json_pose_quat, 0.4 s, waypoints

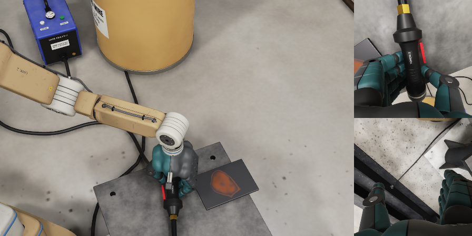R 662 -242 696, 0 0 -100, 0 100 0, 156, tips 0 -96 181, 43 93 184, 14 93 184, -14 93 184, -43 93 184. L 513 402 587, 0 0 -100, -95 -30 0, 34, tips 0 32 179, 43 -28 183, 14 -28 183, -14 -28 183, -43 -28 183. Camera 790 -271 1923, -21 54 -81, 93 38 1
{"right": {"position": [0.662, -0.242, 0.696], "rotation": [0.001, 0.000, -1.000, 0.002], "gripper": 0.156, "thumb": [0.000, -0.096, 0.181], "index": [0.043, 0.093, 0.184], "middle": [0.014, 0.093, 0.184], "ring": [-0.014, 0.093, 0.184], "little": [-0.043, 0.093, 0.184]}, "left": {"position": [0.513, 0.402, 0.587], "rotation": [0.001, 0.807, -0.591, 0.001], "gripper": 0.034, "thumb": [0.000, 0.032, 0.179], "index": [0.043, -0.028, 0.183], "middle": [0.014, -0.028, 0.183], "ring": [-0.014, -0.028, 0.183], "little": [-0.043, -0.028, 0.183]}}

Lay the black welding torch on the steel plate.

{"right": {"position": [0.662, -0.241, 0.695]}, "left": {"position": [0.514, 0.403, 0.597], "rotation": [0.000, 0.806, -0.591, 0.001], "gripper": 0.018, "thumb": [0.000, 0.005, 0.169], "index": [0.043, -0.015, 0.179], "middle": [0.014, -0.016, 0.180], "ring": [-0.014, -0.016, 0.180], "little": [-0.043, -0.015, 0.179]}}
